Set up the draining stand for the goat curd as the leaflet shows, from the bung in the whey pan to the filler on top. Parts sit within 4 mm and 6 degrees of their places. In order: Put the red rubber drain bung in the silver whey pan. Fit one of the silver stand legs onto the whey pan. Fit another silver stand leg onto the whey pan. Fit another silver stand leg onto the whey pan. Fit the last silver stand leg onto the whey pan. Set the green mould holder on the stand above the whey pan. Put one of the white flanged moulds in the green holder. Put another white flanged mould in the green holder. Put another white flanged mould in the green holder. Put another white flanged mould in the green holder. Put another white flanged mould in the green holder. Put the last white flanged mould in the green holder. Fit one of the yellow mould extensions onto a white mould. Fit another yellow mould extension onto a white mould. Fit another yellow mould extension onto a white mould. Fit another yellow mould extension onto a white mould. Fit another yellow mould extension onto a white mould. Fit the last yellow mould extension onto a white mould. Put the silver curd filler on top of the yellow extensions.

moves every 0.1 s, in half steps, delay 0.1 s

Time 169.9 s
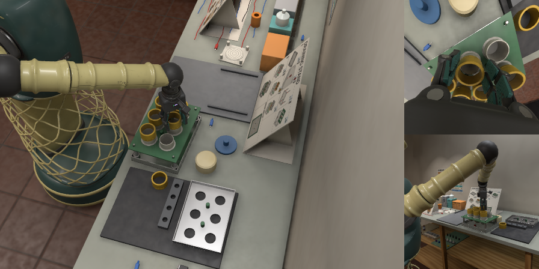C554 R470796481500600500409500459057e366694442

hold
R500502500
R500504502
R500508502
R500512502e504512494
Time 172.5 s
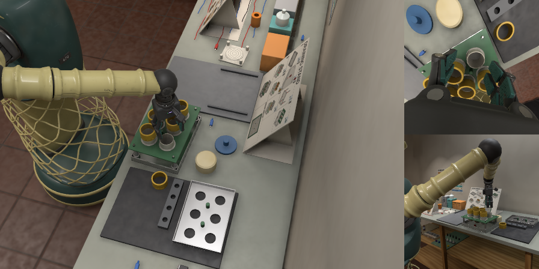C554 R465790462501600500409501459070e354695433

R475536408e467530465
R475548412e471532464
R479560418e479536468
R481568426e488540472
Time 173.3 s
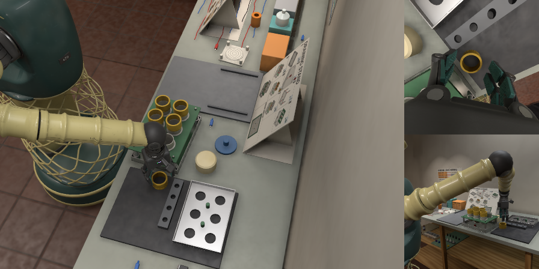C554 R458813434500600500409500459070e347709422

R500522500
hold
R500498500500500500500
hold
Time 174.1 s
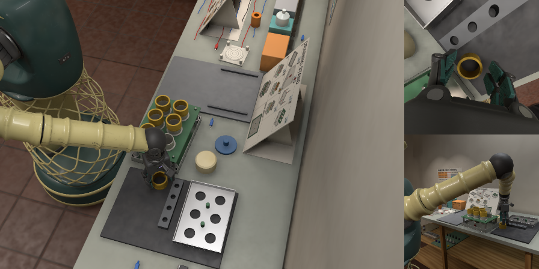C554 R458819434500600500409500459070e348712421

R500520502
R500514502
R500508502
hold
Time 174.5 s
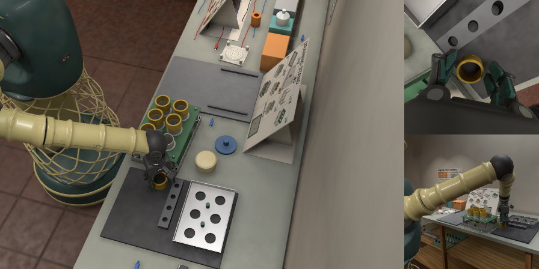C554 R458822434500600500409500459070e350713421

hold
R500500500500500500460
R500500500500500500460
R500500502500500500460
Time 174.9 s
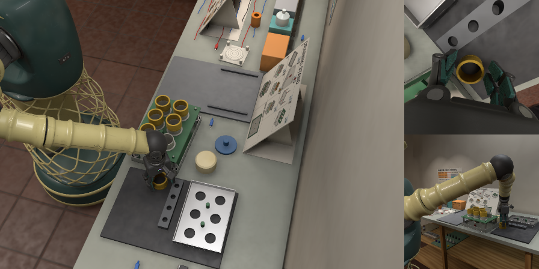C554 R458823434500600500409500459062e350713421

R500498502500500500460
R500498500500500500490
R500500500500500500490
R500500500500500500490
hold
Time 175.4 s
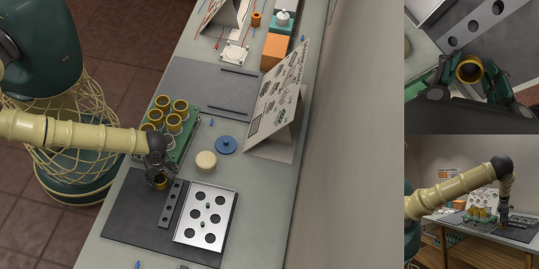C554 R458823434500600500409500459056e350713421

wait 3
R500468504e490490500
R502434508e484476504
R504406520e484460512
R507398534e490452520
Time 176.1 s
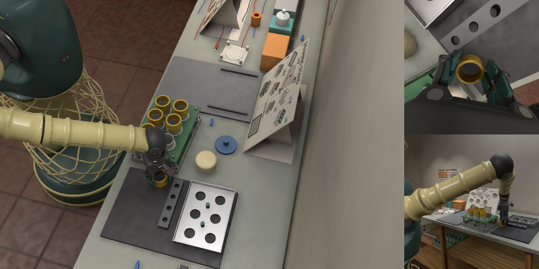C554 R458816435500600500409501459056e348711421

R511400552e498450526
R515408568e508452530
R519426582e519458534
R523446590e529464536
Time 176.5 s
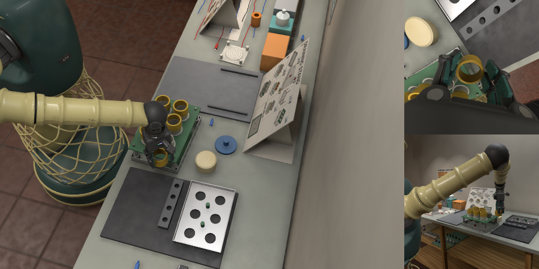C554 R460793447501600500409500459056e348698428

R521478582e532478529
R517502568e530490522
R509526540e524504510
R502536516e516514500
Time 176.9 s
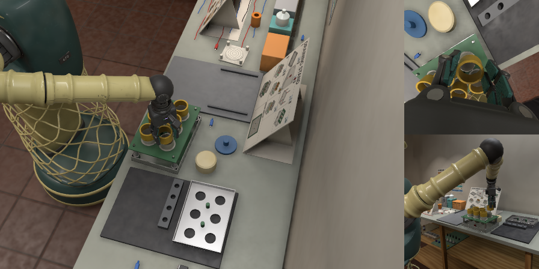C554 R464789464500600500409500459056e354695434

R500528504
hold
hold
hold
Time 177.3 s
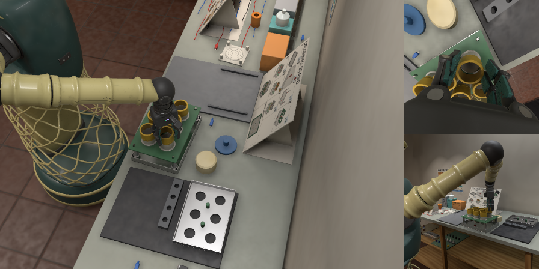C554 R464794464500600500409500459056e355696433

R500502500
R500508500
R500512500
R500512500
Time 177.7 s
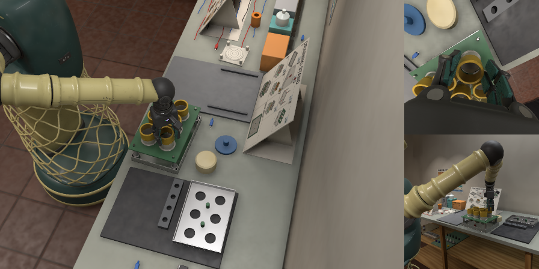C554 R464795464500600500409500459056e355697433

R500512500
R500514502
R500512502
R500510502
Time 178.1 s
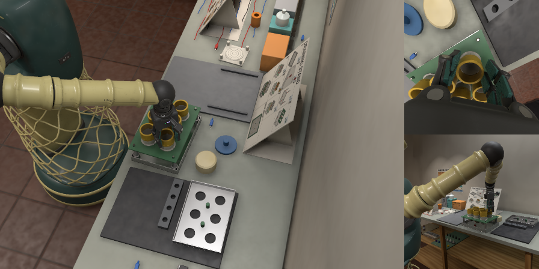C554 R464797464500600500409500459056e356697433

hold
hold
R500504502
R500500502500500500515
R500500502500500500509
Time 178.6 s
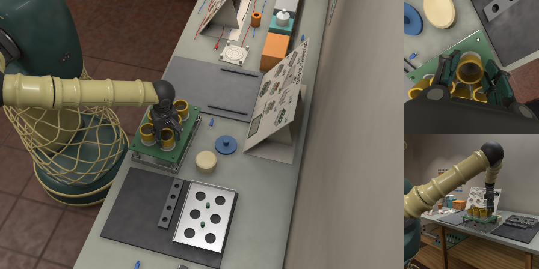C554 R464797464500600500409500459056e356697433

R500498500
hold
hold
hold
R502476500e494496500
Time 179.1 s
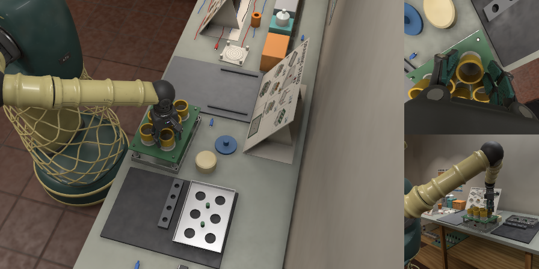C554 R464797464500600500409500459065e356697433

R504456494500496500500e490490500
R516460472500488500500e496502496
R529480446500478500534e506520490
R539504423500470500500e516538484
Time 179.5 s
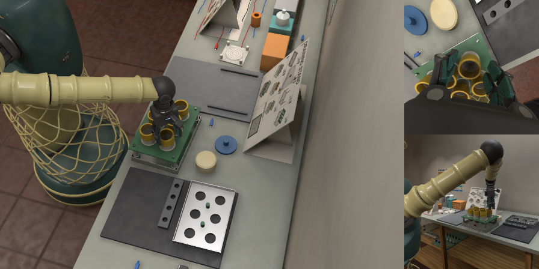C554 R467790460500600500412500453065e355698432

R545516411500466500500e522546484
R545524409500464500500e528552486
R547528411498464500500e532556487
R549532413498464500500e536558491
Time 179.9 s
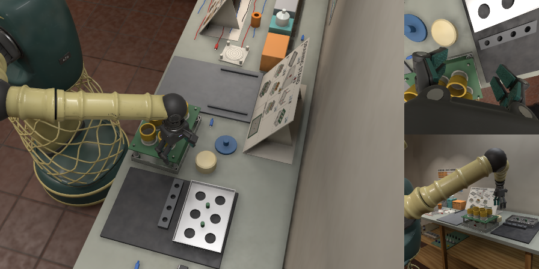C554 R475793444500600501424500434099e359706430

R549536415498464498500e538556495
R549540413498464498500e540560499
R547542413498464498500e546562503
R545548411498466498500e548564507
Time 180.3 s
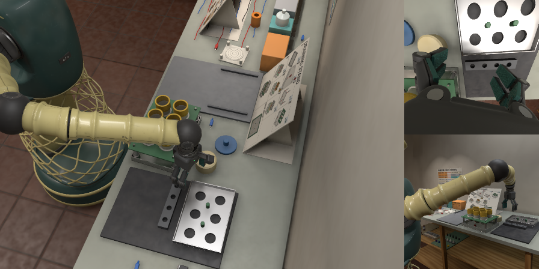C554 R486800425500600501445500417099e368719429

R545550413498466498500e550570511
R539552421498470498500
R533554437498476498500
R521550462496484498500
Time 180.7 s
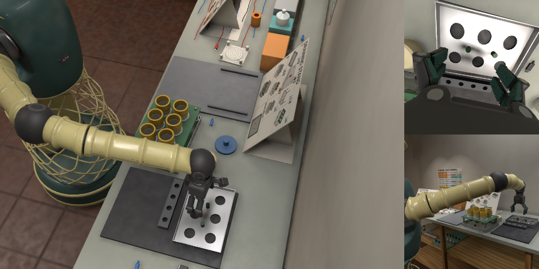C554 R495811407499600501467501406099e379734431

R510544486
R502524498
R500508502
hold
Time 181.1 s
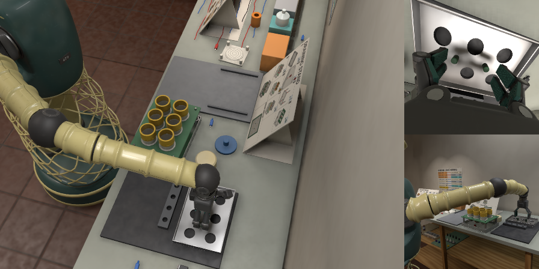C554 R498820402500600500474500403099e383741433

R500498502500500500500
hold
R500502500
R500510502
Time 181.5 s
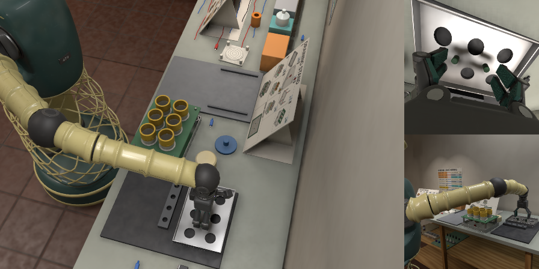C554 R498820402500600500474500403099e383741433

R498520504500498500500
R498524504
R500522502
R500516502
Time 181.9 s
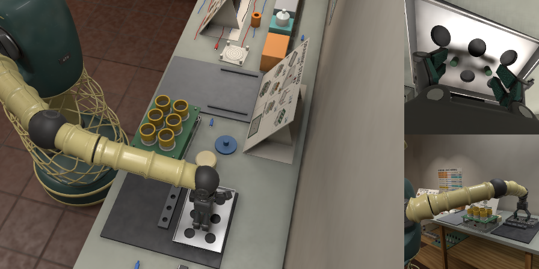C554 R497824402500600500475500403099e383742433

R500508502
R500502500
R500500500500500500460
R500500502500500500460
